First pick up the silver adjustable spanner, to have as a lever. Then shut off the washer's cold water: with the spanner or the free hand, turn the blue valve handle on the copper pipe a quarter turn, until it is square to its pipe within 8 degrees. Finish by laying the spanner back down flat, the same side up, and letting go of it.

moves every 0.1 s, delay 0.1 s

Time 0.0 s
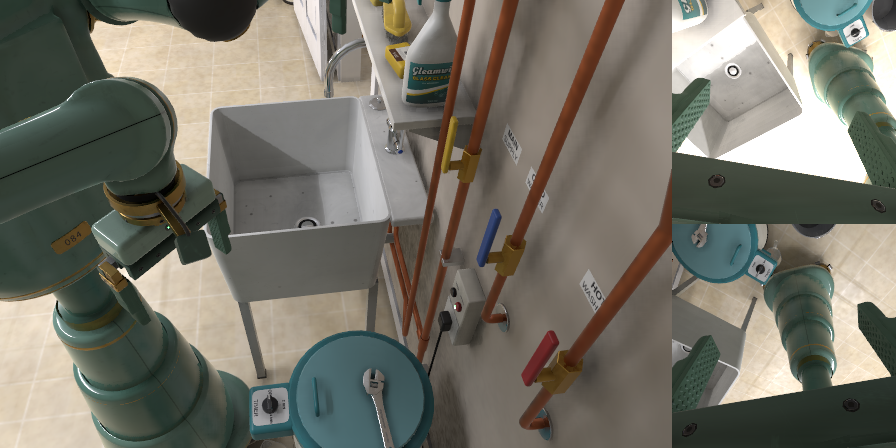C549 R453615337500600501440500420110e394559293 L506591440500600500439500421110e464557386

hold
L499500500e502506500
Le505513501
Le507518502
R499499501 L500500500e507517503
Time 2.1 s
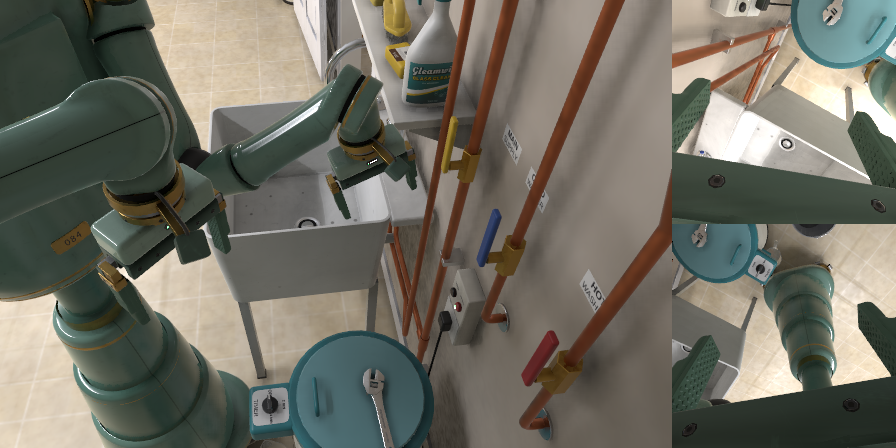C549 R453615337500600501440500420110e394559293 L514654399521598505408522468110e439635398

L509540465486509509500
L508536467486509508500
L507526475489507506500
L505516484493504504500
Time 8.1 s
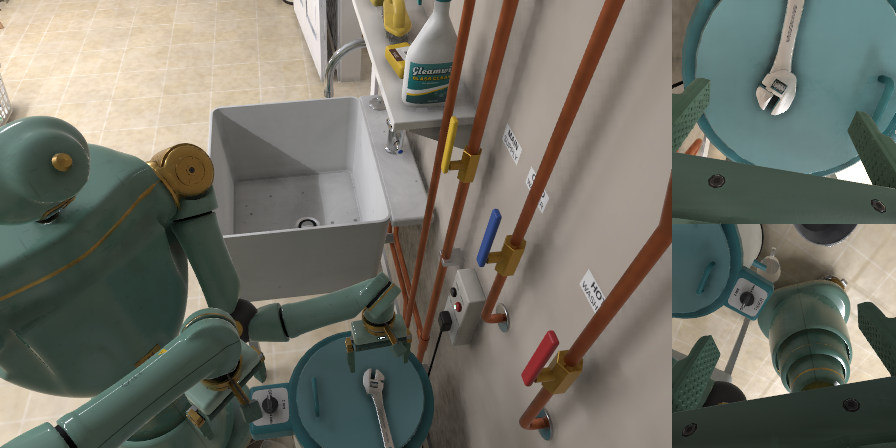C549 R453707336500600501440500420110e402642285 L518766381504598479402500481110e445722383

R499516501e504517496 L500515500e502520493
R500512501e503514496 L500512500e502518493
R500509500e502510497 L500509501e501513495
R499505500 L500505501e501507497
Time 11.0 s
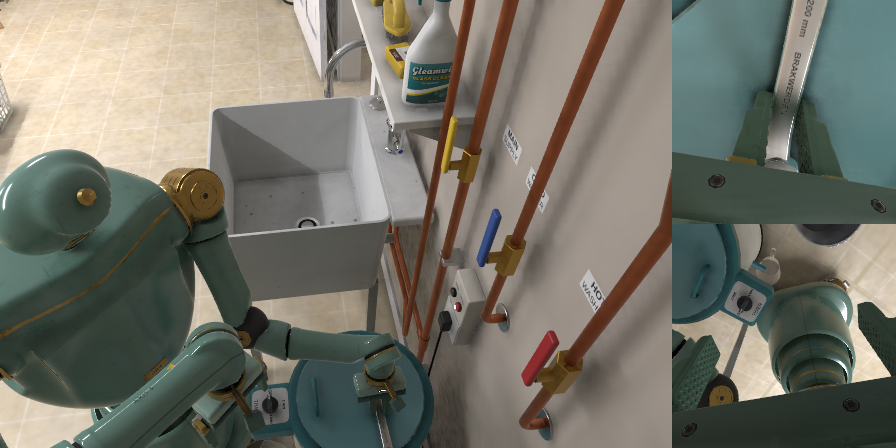C549 R453716336499600501440500420110e405651283 L520800368504598478402500481021e447741392

hold
L500499500
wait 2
L500493500
L500484500e500503505
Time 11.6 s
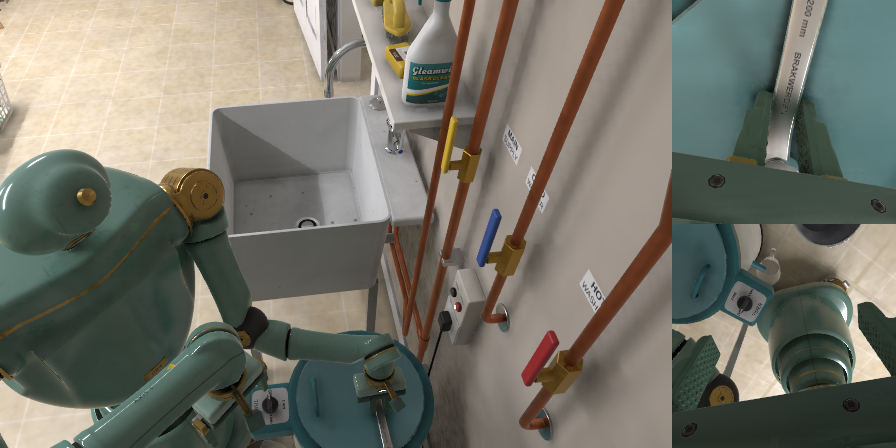C549 R453716337499600501440500420110e405651283 L520800368504598478402500481021e447741392

L499472500500500499500e500505510
L498463501499499498500e499505509
L498455501498497496500e498506512
L497450501497495494500e496507511
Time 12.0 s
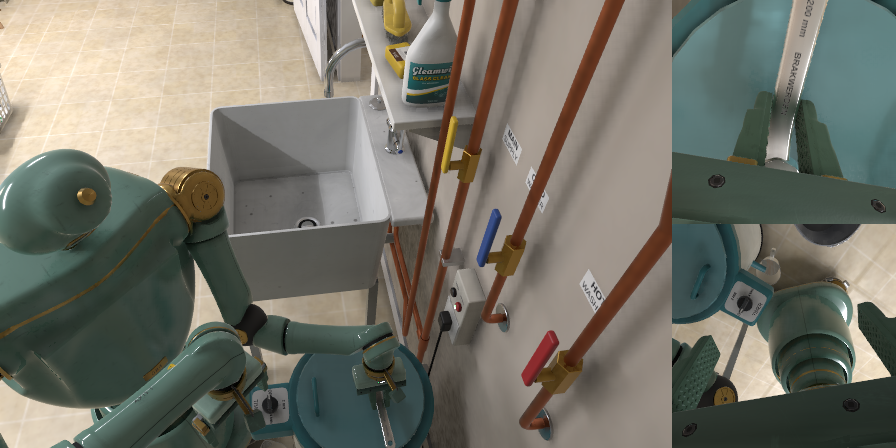C549 R453716337499600501440500420110e405651283 L520787368508597478402503479021e446742395

L496447501497493492500e494506507
L495445501496492490500e497506512
L495444501495492489500e500505512
L495445502495493489500e502502506
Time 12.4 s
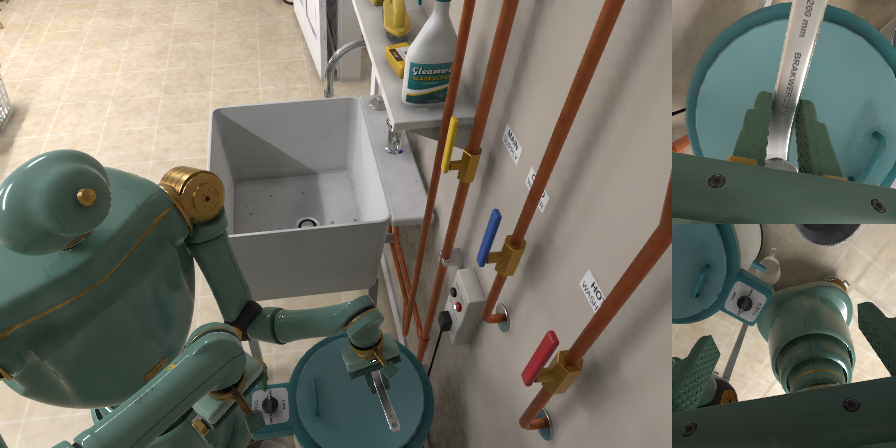C549 R453715336499600501440500420110e405651283 L519764369524594475406515468021e444745399

L496445502496492489500e505500502
L496444501496492488500
L495443502495492488500e509494492
L495443503495491489500
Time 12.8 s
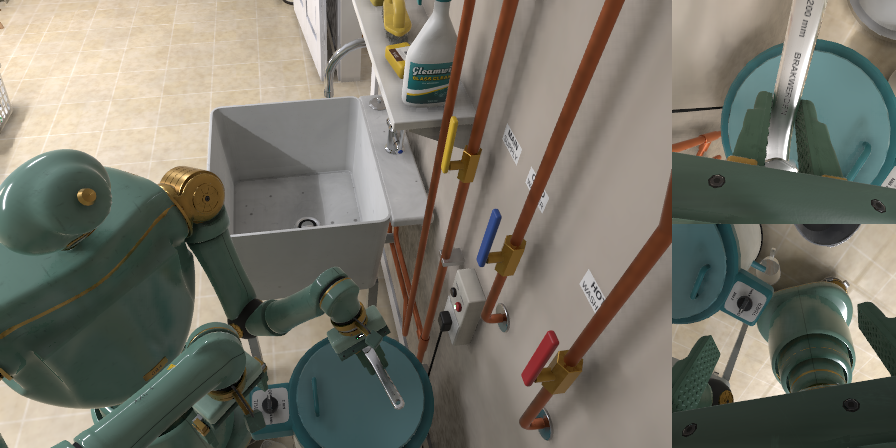C549 R453716336499600501440500420110e405651283 L517740370543586473415529456021e446745401

L497443503495490489500e507486476
L499443504495490488500e499479462
L501443507493487488500e501478464
L505443511492484487500e510479475
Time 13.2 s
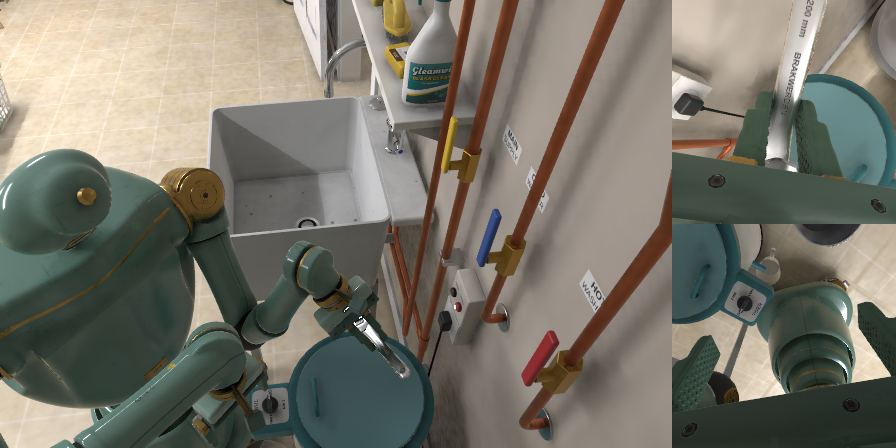C549 R453716336499600501440500420110e405651283 L516715371561575474428538442021e448739390

L509443514491482487500e519480485
L510443515490481487500e526480491
L510444516489481486500e527480494
L510444516489481486500e523477491
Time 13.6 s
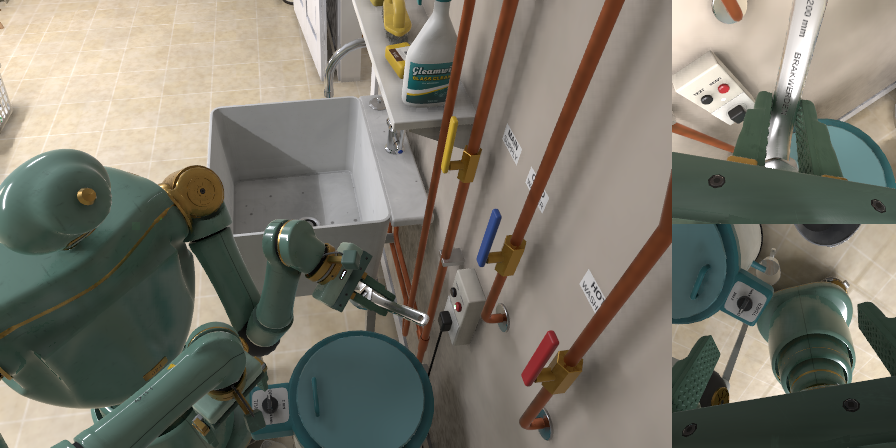C549 R453716337499600501440500420110e405651283 L520691377580558484455539420021e455730382

L509443517489481487500e525474494
L508444517490481487500e529473500
L508447516490481487500e527474501
L507452515491483488500e521475498
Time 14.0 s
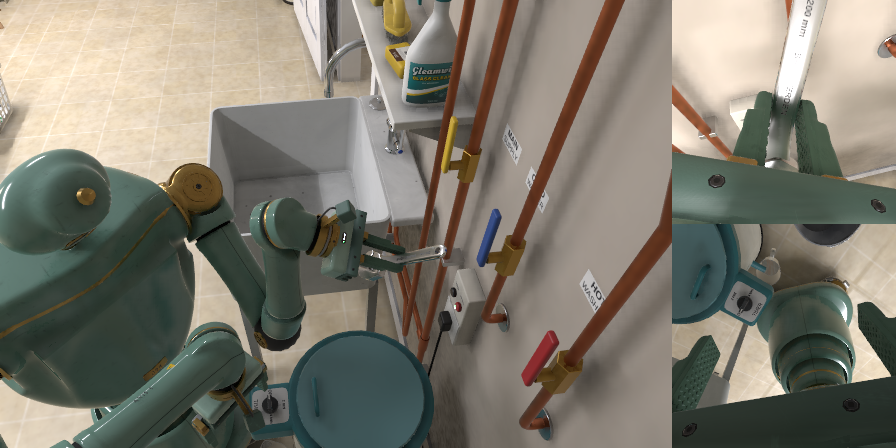C549 R453716337499600501440500420110e405651283 L524667384592540502488531406021e466718379

R499499500 L505463511493488491500e512480496
L502475507496492494500e508487499
L500487504498496496500e505495502
hold
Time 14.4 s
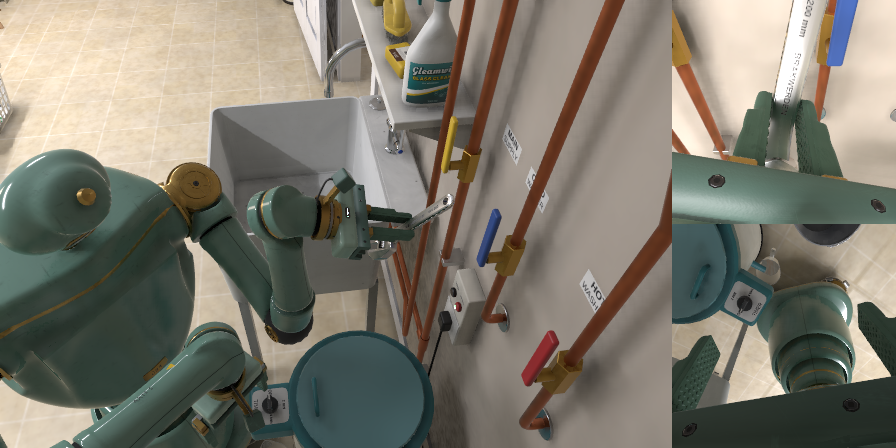C549 R453715336499600501440500420110e405651283 L526653388594530514508522403021e473709378

hold
hold
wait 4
L498499500
hold
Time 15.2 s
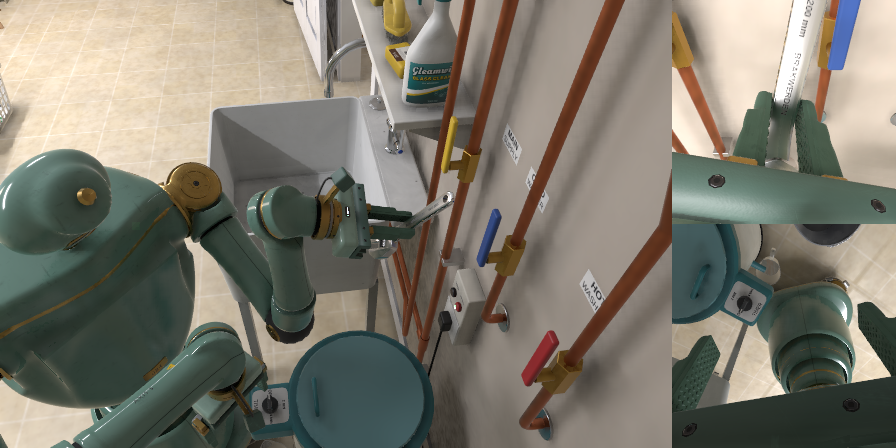C549 R453715336499600501440500420110e405651283 L526653388594530514508522403021e473709378

hold
hold
L505499501
L511499501
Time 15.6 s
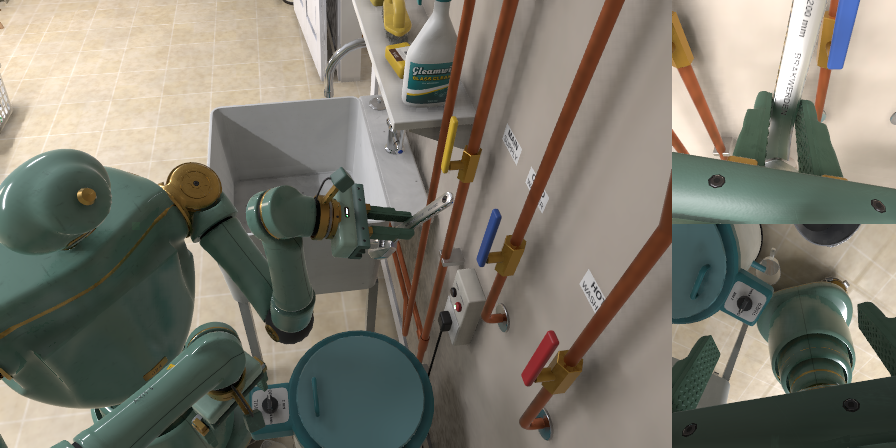C549 R453715336499600501440500420110e405651283 L526653388594530514508522403021e473709378

L519500501e513500514
L525500501e512500513
L527500500e514500516
L526499498
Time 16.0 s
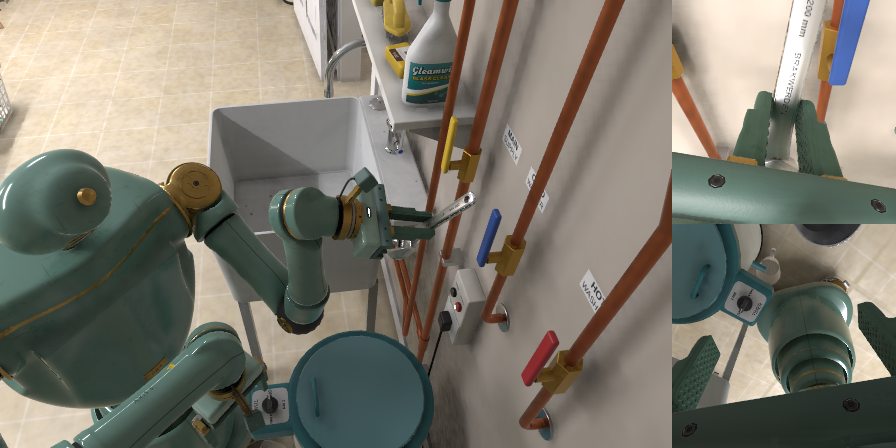C549 R453716336499600501440500420110e405651283 L536653388594530514508522403021e478709383

L520499494502500500500
L513498490504500500500
L507496488508499500500
L503495487512499500500
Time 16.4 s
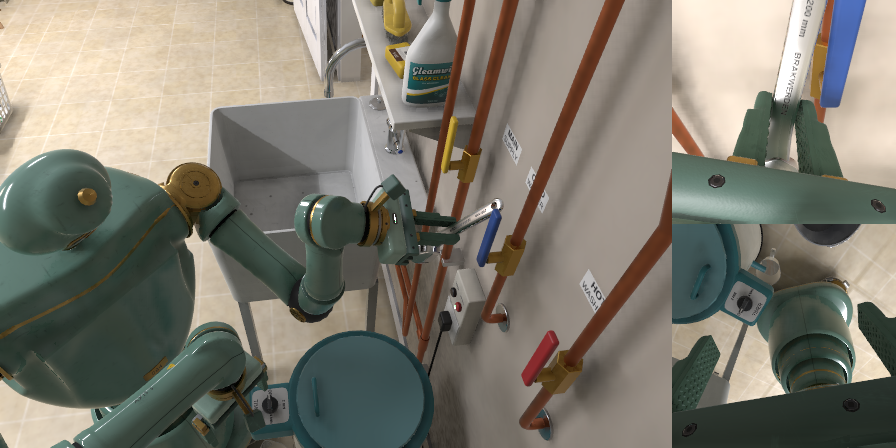C549 R453715337499600501440500420110e405651283 L544653386594530517509526404021e483708389

L500495485516500501500
L499495484519500501500
L500497485520499501500
L500498485520500501500
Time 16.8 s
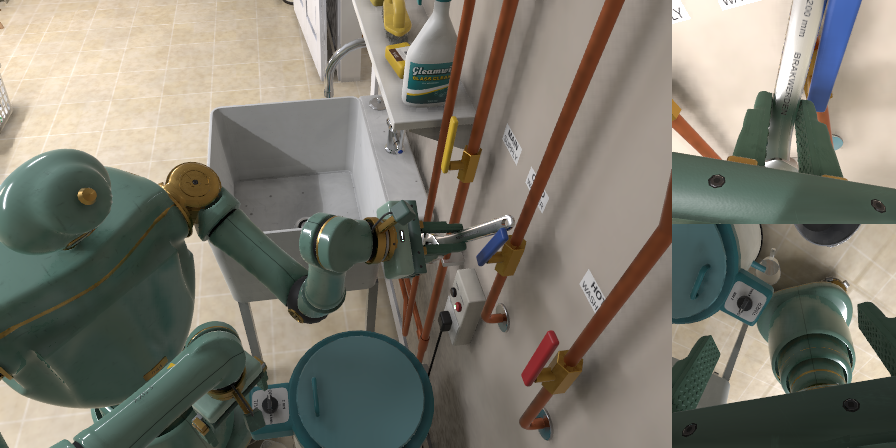C549 R453715337499600500440500420110e405651283 L545652380593526527511548413021e483706387

L500499485520500501500
L501501485520500501500
L501502486520499501500
L501503488519499501500
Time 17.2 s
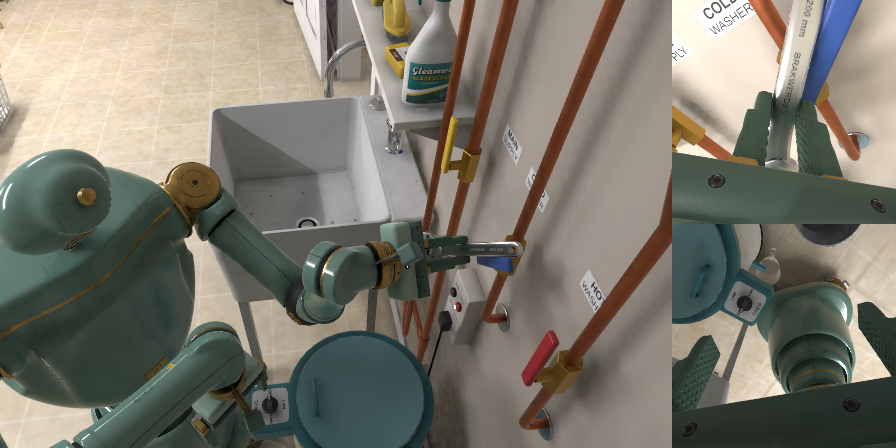C549 R453715337499600501440500420110e405651283 L546652375592518535513571430021e482706386

L501505489519500502500
L501506489520500502500
L501507490520500501500
L501508492520500501500
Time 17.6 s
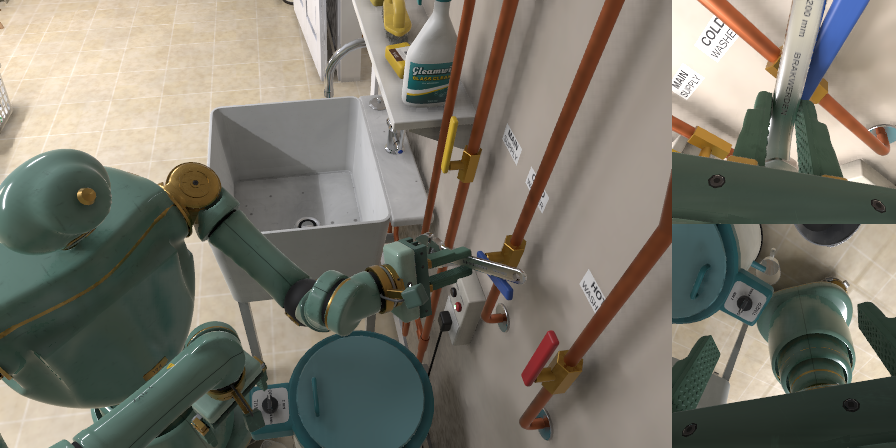C549 R453715337499600501440500420110e405651283 L546654371591509541513588453021e481708387

L501508494519500501500
L501508495517500501500e502509510
L501507496513500501500
L501505499509500501500
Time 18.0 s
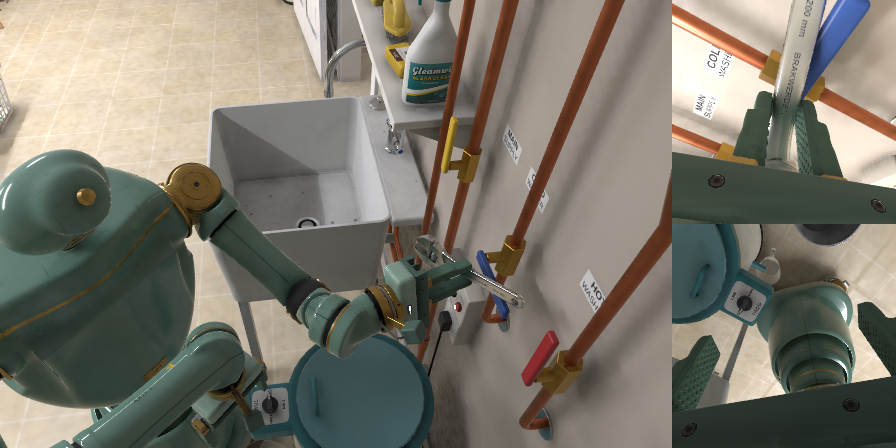C549 R453715336499600501440500420110e405651283 L547657368591498542513597477021e481712390

hold
hold
hold
L497500501
L492498504
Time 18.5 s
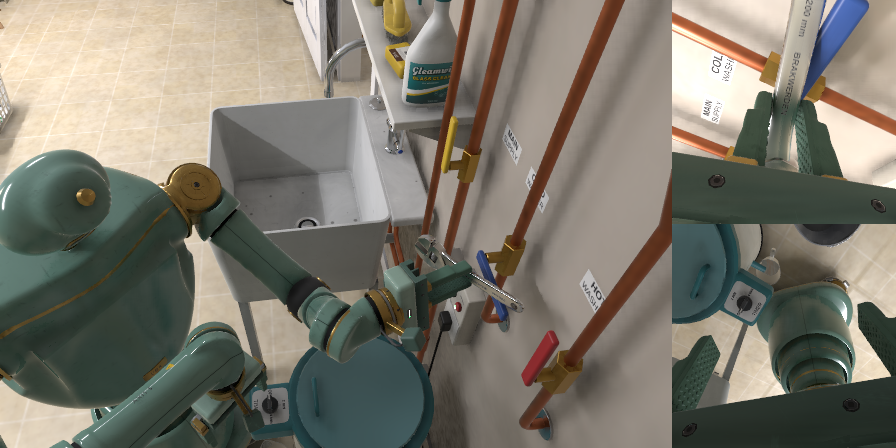C549 R453715336500600501440500420110e405651283 L547657368591495542514597482021e482713392

L483494510501500502500
L475492516500500501500
L474502518499501503500
L478515517497501506500
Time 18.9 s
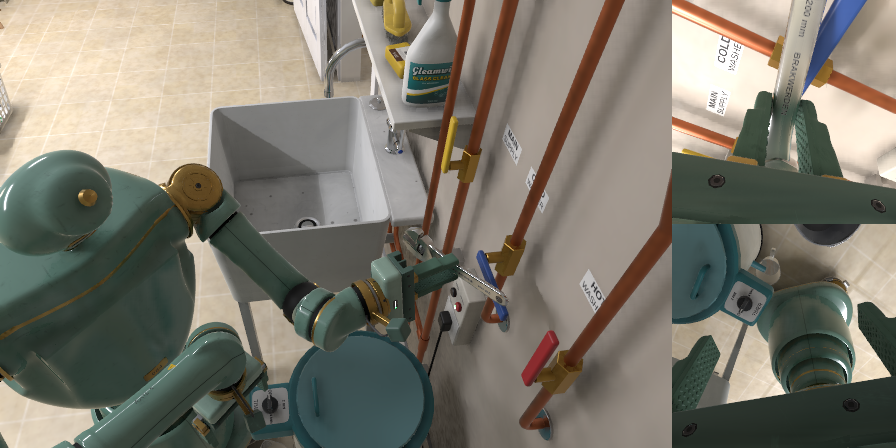C549 R453715336499600501440500420110e405651283 L540656372591498541510598483021e479716390

L486532513495502511500
L493546509494504515500
L496554507493505517500
L497557506492505519500
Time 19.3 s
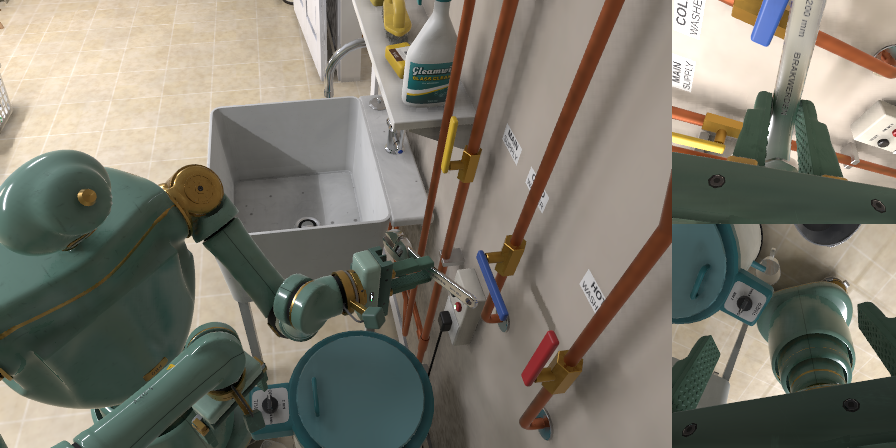C549 R453715336499600501440500420110e405651283 L534669377592514536494597477021e470725389

L497557506492505519500
L497557505493505519500e482517509
L497557505493505519500e484516511
L496557504493506519500
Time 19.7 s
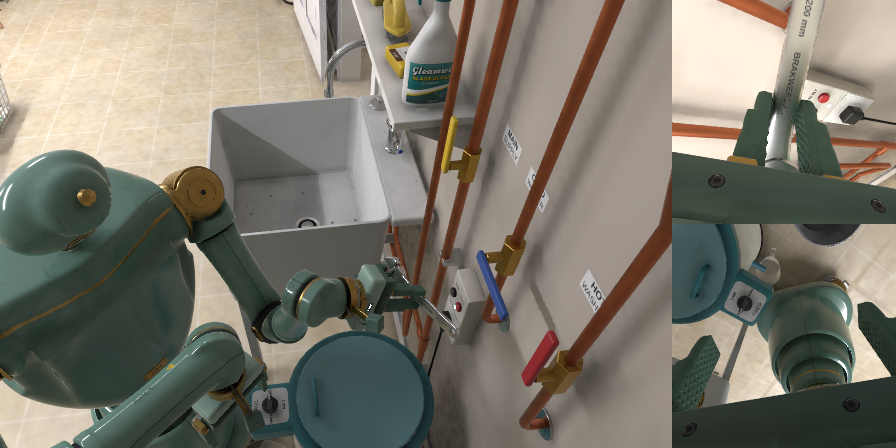C549 R453715336499600501440500420110e405651283 L533695380586544526465588467021e461734392

L495556501493506519500
L494555498494506518500
L492555494494507518500
L491555492494507518500
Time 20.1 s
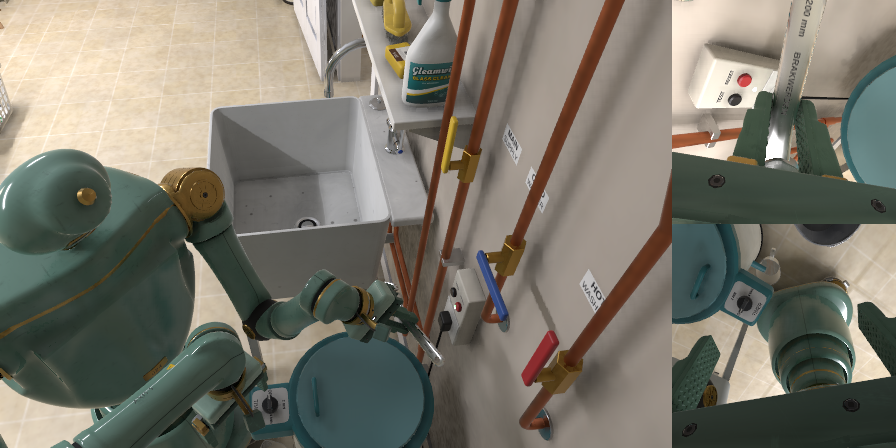C549 R453715336499600501440500420110e405651283 L531721380572568512439570463021e454740397

L490554490495507518500e492509512
L490554489495508518500
L490554490494508518500
L490553491494508518500
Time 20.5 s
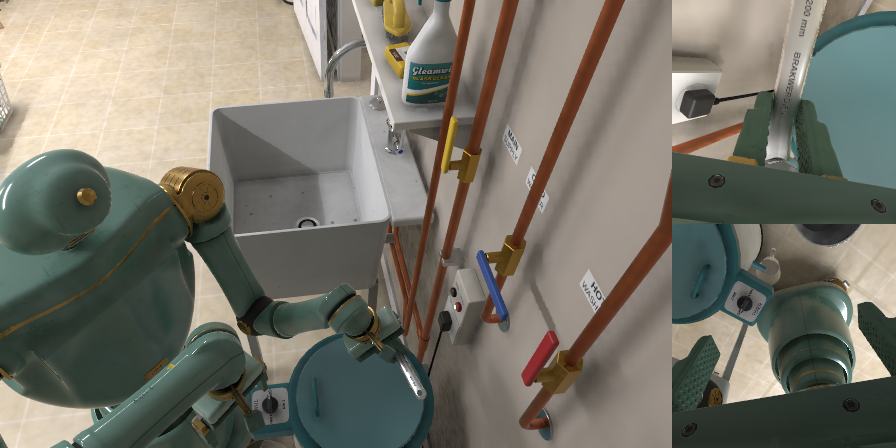C549 R453715336499600501440500420110e405651283 L528745376551586498419547466021e450744402

L490552490495508517500e495503502
L490552490495508517500e498501501
L490551491495507517500e500499498
L491549492495506515500e503498497
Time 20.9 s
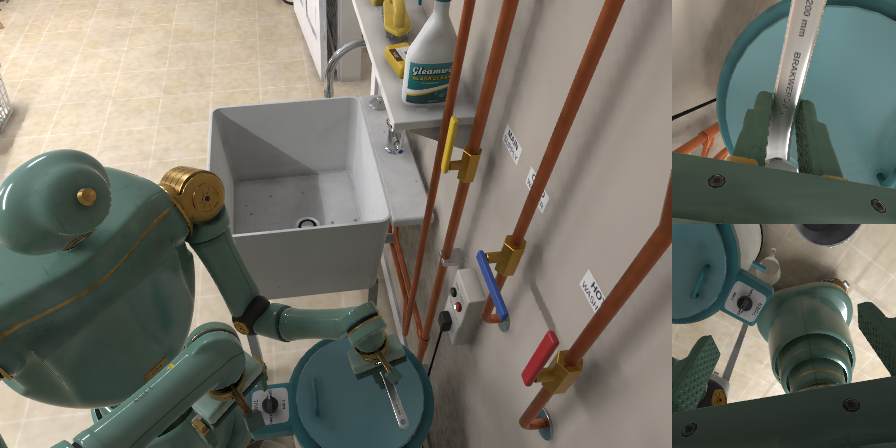C549 R453715336499600501440500420110e405651283 L523770371525596486406520474021e448746403

L493545494496505511500
L496539496498504507500
L498531498
L499525500500500500500
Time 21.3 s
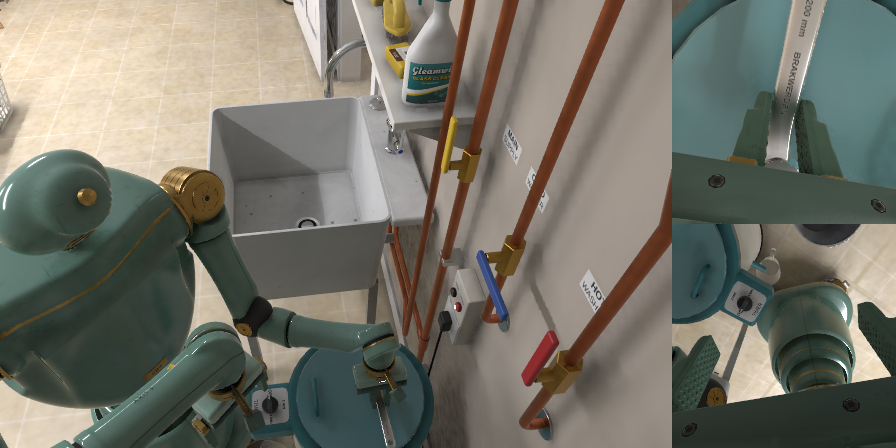C549 R453715336499600501440500420110e405651283 L520791368505598478402501481021e449745401

L500518501
L501512501
L501506500
L500503500
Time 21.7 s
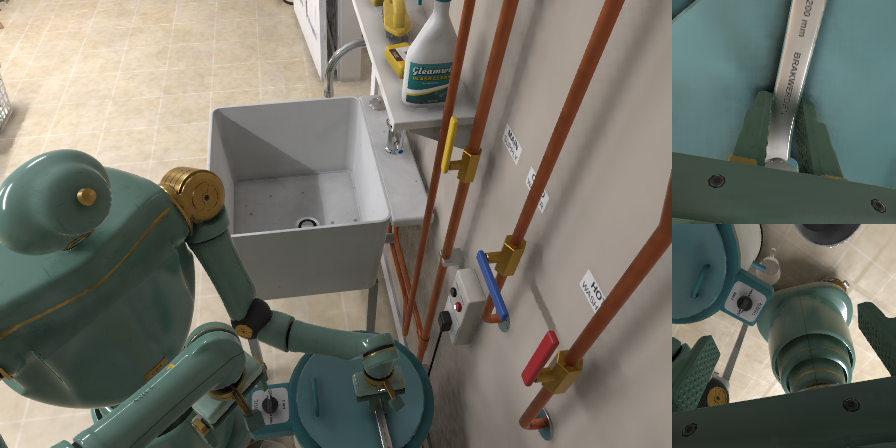C549 R453715336499600501440500420110e405651283 L520800368505597478402500481021e448744400

hold
hold
L500499500
hold
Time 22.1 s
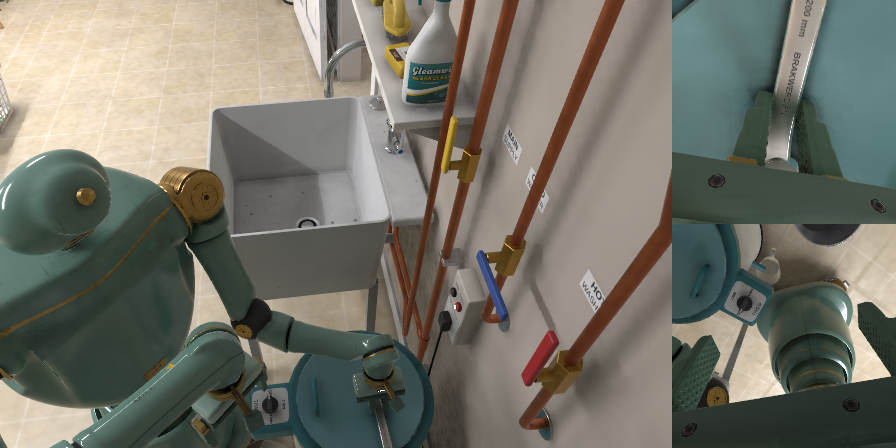C549 R453715336499600501440500420110e405651283 L520800368505597478402501481021e448744399

hold
hold
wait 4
L500499500500500500535
hold
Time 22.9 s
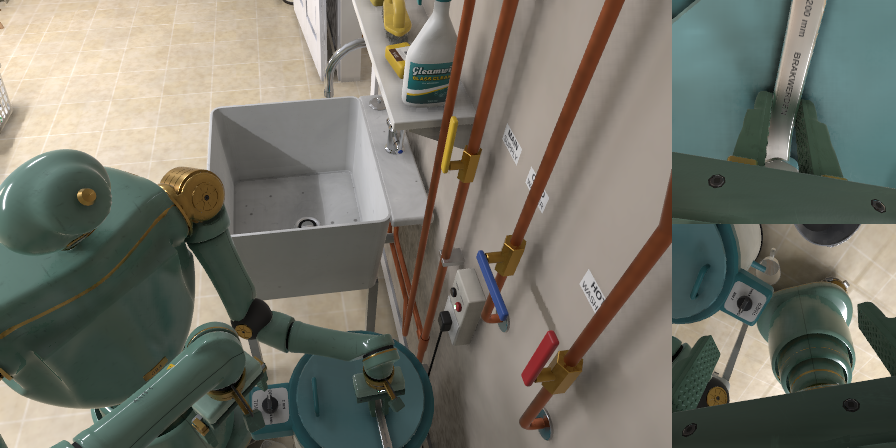C549 R453715336499600501440500420110e405651283 L520800368505597478402501481022e448744399

hold
hold
hold
L499493501
L499483500
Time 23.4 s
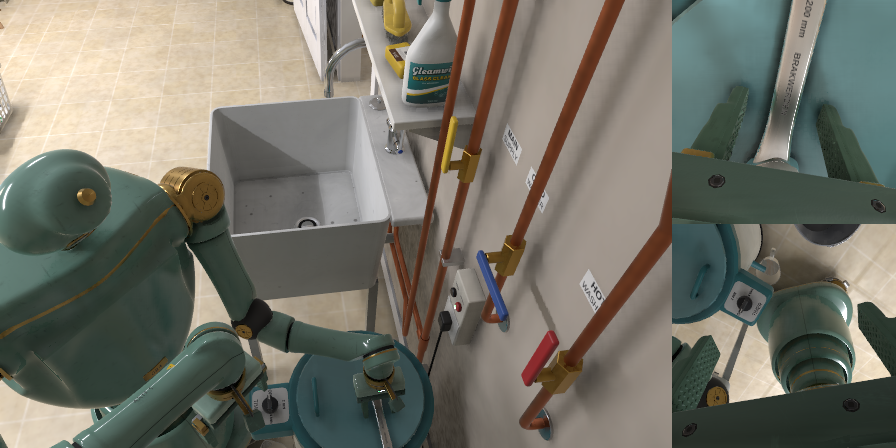C549 R453715336499600501440500420110e405651283 L520800368505597478402501481056e448744399

L499468500
L500454500
L500453500e512499509
L499462500
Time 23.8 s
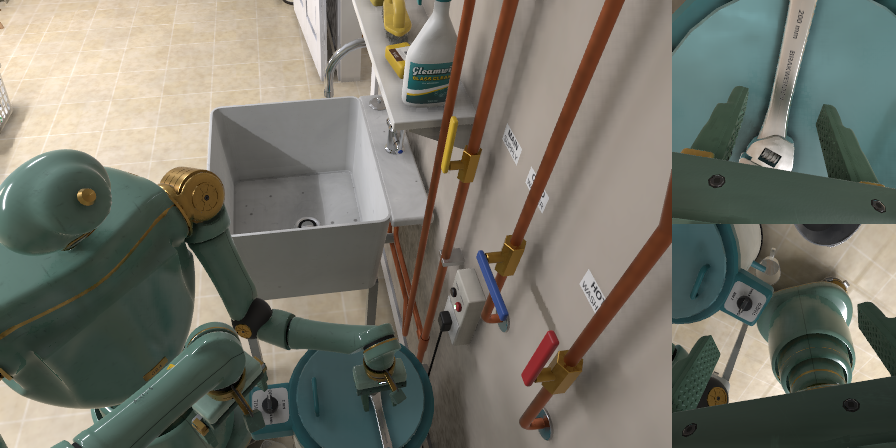C549 R453715336499600501440500420110e405651283 L520787368505597478402501481056e449744400

L499477500
L500491500
L500498500
hold
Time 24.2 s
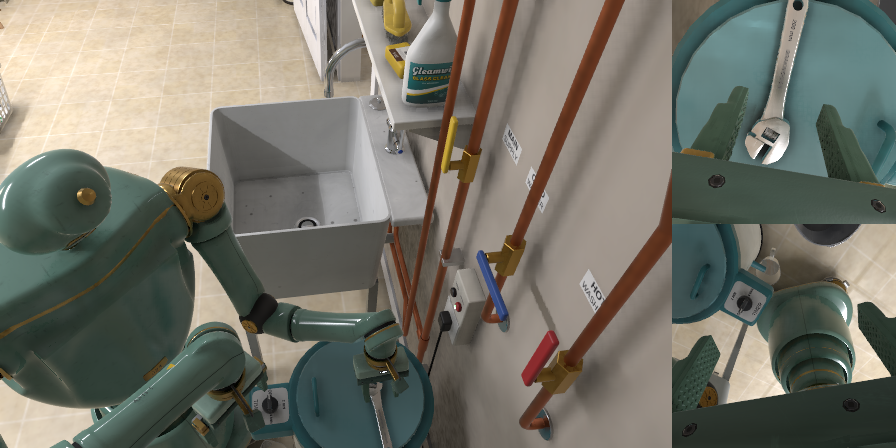C549 R453715336499600501440500420110e405651283 L520776368505597478402501481056e452744403

hold
hold
hold
hold
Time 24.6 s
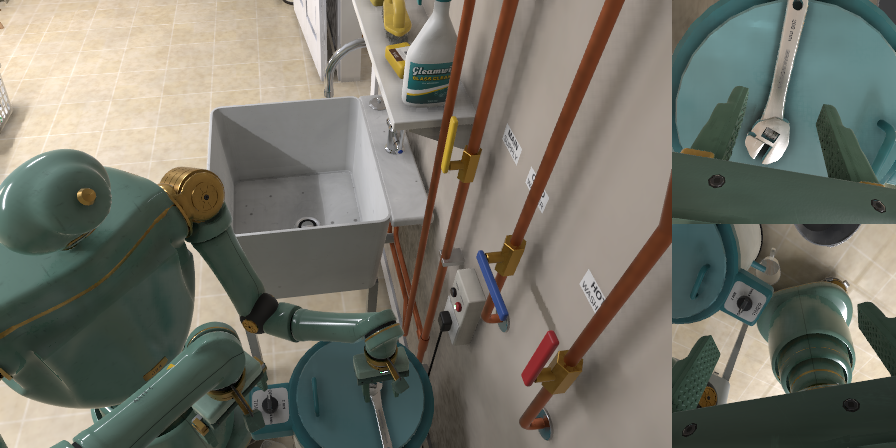C549 R453715336499600501440500420110e405651283 L520776368505597478402501481056e452744403

hold
hold
hold
hold
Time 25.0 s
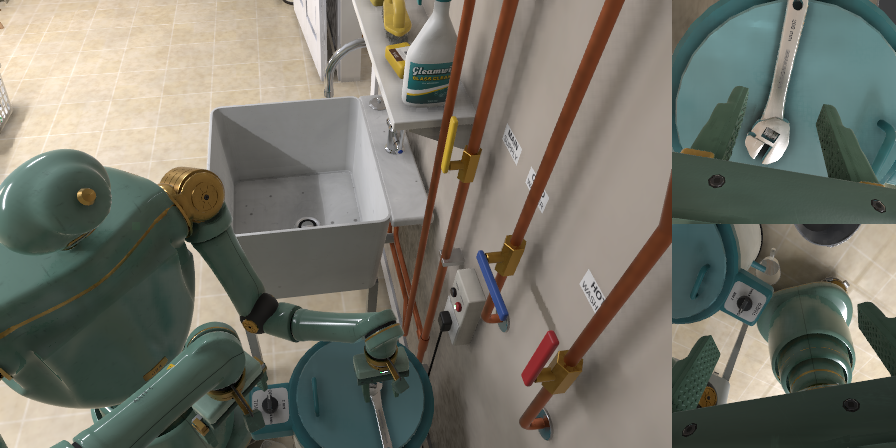C549 R453715336499600501440500420110e405651283 L520776368505597478402501481056e452744403

done
